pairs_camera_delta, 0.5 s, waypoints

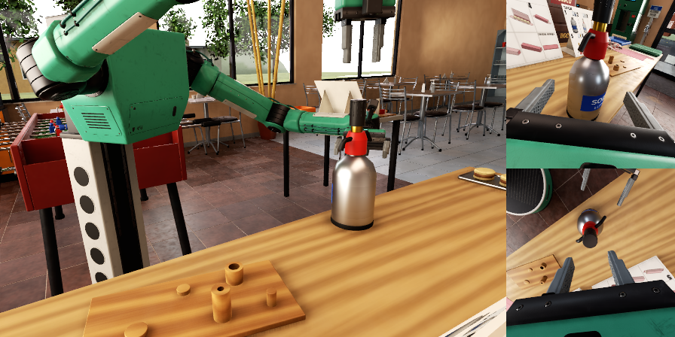R 230 -237 688, 4 96 29, 99 -7 11, 54. L 281 -44 852, -39 42 -82, -92 -9 39, 110. Camera 370, -4 -95 -29

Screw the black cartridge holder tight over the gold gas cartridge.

done
